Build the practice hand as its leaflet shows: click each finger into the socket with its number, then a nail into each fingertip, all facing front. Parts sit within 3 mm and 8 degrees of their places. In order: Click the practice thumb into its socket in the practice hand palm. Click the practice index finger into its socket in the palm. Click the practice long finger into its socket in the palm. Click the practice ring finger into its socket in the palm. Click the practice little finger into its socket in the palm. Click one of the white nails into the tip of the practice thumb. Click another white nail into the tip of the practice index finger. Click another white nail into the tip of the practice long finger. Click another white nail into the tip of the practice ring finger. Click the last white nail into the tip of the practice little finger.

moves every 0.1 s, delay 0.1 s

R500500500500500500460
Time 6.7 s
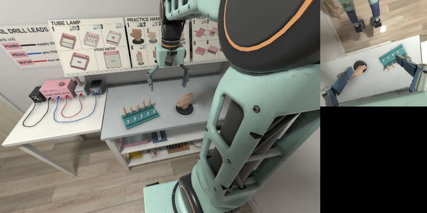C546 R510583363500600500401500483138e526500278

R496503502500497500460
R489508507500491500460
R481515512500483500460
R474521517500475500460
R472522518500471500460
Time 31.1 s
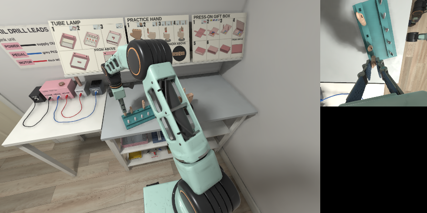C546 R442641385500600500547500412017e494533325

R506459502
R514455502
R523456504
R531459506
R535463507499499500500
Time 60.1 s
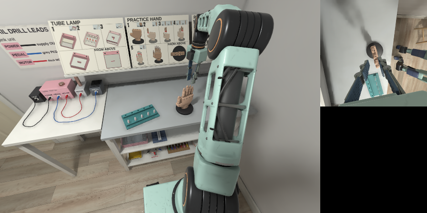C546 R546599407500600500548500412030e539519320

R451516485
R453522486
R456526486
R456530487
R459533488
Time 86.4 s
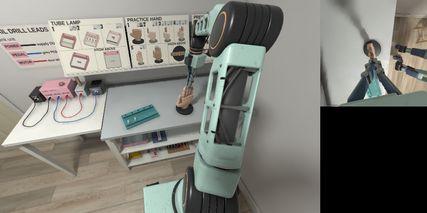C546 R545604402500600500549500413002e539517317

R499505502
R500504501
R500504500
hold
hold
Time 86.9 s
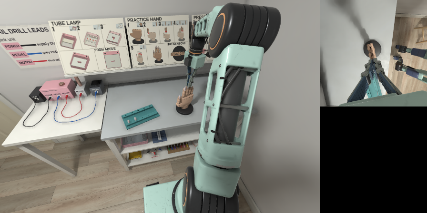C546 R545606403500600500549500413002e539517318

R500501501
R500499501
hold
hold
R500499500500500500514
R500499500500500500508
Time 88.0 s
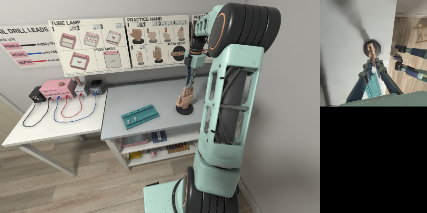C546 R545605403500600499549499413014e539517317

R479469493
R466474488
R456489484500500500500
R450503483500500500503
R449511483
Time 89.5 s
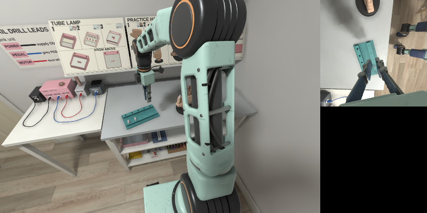C546 R481618381501600500549499413017e518513310

R463537487e478512510
R468538488
R476535491
R486528495
R494517498
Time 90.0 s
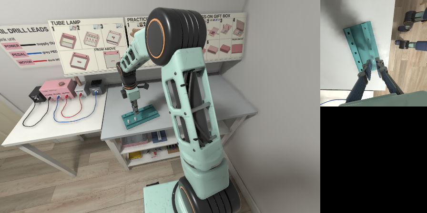C546 R463637374500600500548499412017e507519316

hold
R500501500
hold
R500500500
hold
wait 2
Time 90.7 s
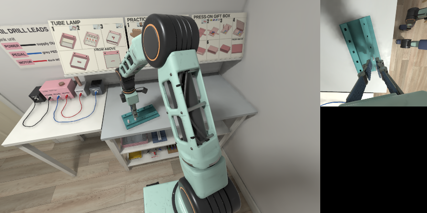C546 R461641374500600500548500412017e506521318

R500508500
R500516500
R501519500
R500515500
R500508499
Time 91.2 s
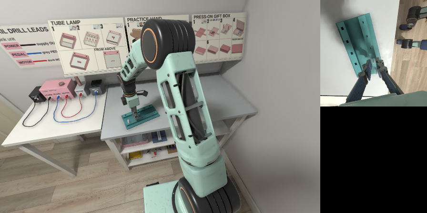C546 R462648374500600500548500412017e505523320

R500502500
hold
R500500500500500500483
R500500500
hold
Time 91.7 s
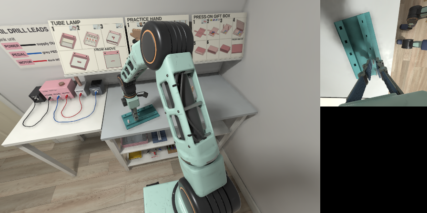C546 R462649374500600500548500412012e504524321

hold
hold
hold
hold
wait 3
R500492500
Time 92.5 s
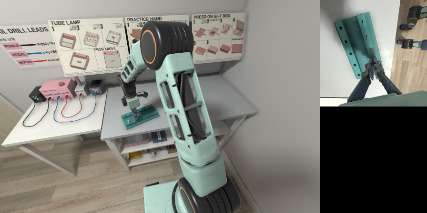C546 R462649374500600500548500412002e504524321

R501482500
R504469502
R510460504
R519454507
R527457509
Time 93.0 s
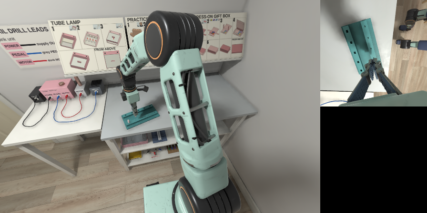C546 R464637375500600500548500412002e508519316

R533461512
R537463514
R539466514
R541468515
R542471515
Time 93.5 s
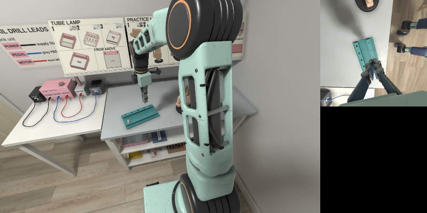C546 R482615381500600500548500412002e518512309

R543473516
R544474516500499500500
R546475516
R546478517
R547480517500500499500
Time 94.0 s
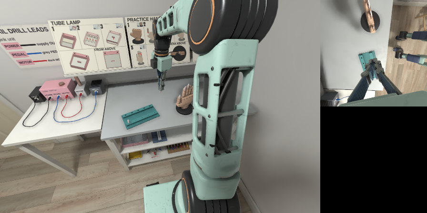C546 R505600389499600500549500413002e527510307

R548482517
R549483517
R548487517
R549490518
R548497517
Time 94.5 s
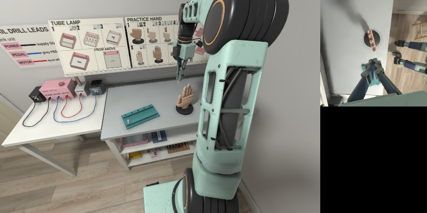C546 R531590398500600500549500413002e534513311

R545503516
R530511511
R515514506
R505510502
hold
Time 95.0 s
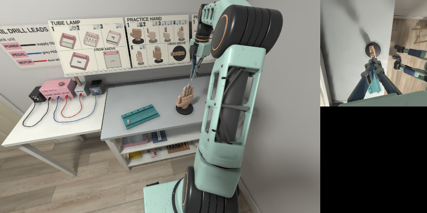C546 R550593405500600499549500413002e541518318

hold
hold
hold
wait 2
R500508500
R500517500
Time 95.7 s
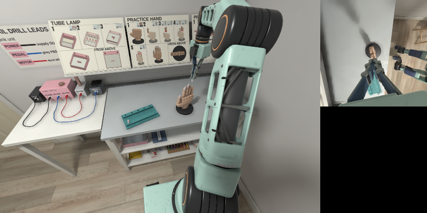C546 R550594405500600500549500413002e541518318

R500522500
R500523499
R500519500
R500512500
R500506500
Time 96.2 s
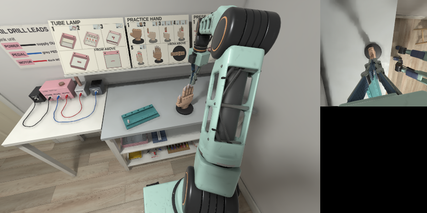C546 R550604405500600500549500413002e542519319

hold
hold
hold
R499502501
R499504501
R499505501
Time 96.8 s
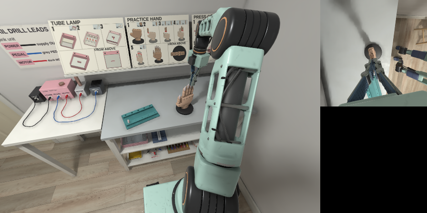C546 R550606405500600500549500413002e542519320

R499505501
hold
hold
R500501500
R500499500
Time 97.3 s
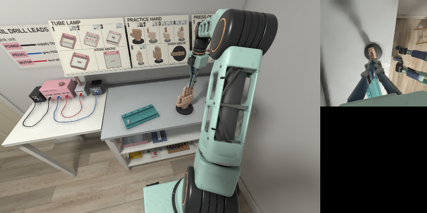C546 R550607406500600500549500413002e542520321

hold
hold
R499498501500500500514
R500498501500500500508
hold
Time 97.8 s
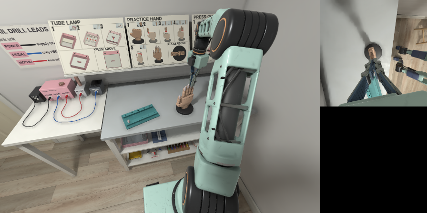C546 R550607406500600499549499413002e542520320

hold
hold
hold
R500496499
R499487499
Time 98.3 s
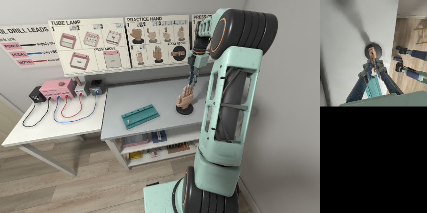C546 R550606406500600500549500413014e542520320

R495475498
R487465496
R475466491
R462477486
R455491483500500500503
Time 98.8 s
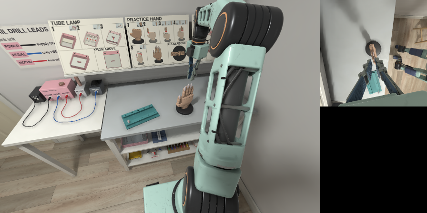C546 R544593404500600500549500413014e539516316

R453501482
R452509481
R452514482
R452517482
R455519483
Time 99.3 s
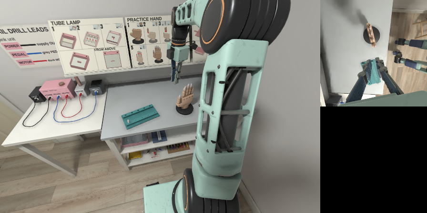C546 R519594394500600500549500413017e531511308

R455521483
R455523483e484499498
R456524483
R457524484
R459526484
